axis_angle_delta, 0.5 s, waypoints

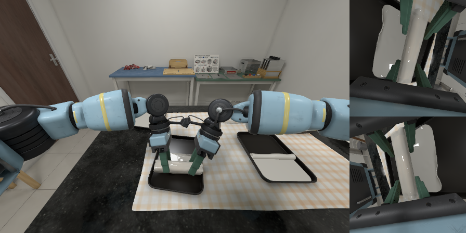R 438 -58 36, -36 39 -84, 90 -9 -43, 39. L 446 27 35, -44 -17 -88, -90 9 43, 38. Base. Head 0 35. Camera 211 0 403, 82 0 -57, 0 -100 0

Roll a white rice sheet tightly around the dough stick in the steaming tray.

right position: 0.2 0.0 0.1; rotation: 0.08 1.00 0.03 14.3; gripper: 3.7
left position: 0.3 -0.1 0.0; rotation: 0.10 0.99 0.02 14.2; gripper: 3.6
base: 0.0 0.0 0.0
